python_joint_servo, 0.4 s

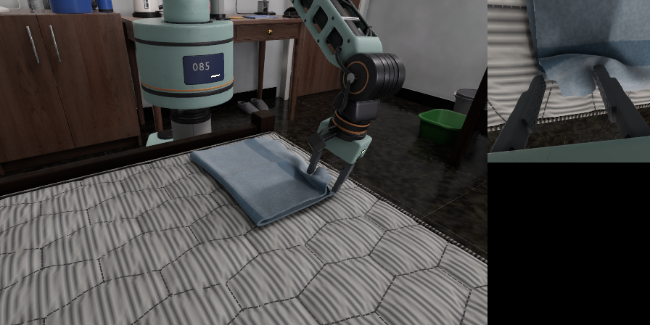R joints -7 88 -16 37 15 69 73, 718 8 573, -22 -5 -97, -95 -23 23, 55. Torso joints 29. Camera 1078 -413 914, -74 46 -50, 52 86 2
arm.servo_j([-0.117, 1.534, -0.287, 0.648, 0.267, 1.207, 1.282])
arm.gripper.move(0.055)
torso.move(0.029)

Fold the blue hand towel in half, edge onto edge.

arm.servo_j([-0.126, 1.532, -0.280, 0.654, 0.174, 1.180, 0.994])
